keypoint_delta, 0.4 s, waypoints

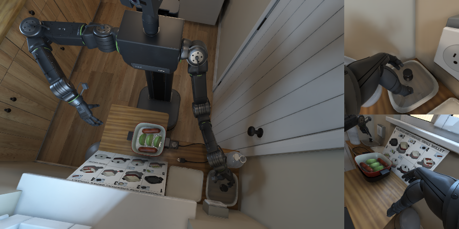R -326 813 249, 40 91 11, 27 0 -96, 81, tips 13 -10 103, 18 89 104, 3 89 105, -10 90 102, -24 88 86. L 319 900 -93, -11 86 -50, -97 1 23, 58, tips 13 -4 104, 20 -74 105, 5 -74 105, -9 -33 55, -18 -32 50. Base. Camera 1007, 6 95 30, 100 -6 0

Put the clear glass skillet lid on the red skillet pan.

R499501500503498500501499500t500500500m500500500l501499500 L540503460497514534504515524t500500500i500500500m500500500r500500500l500500500 B500500500
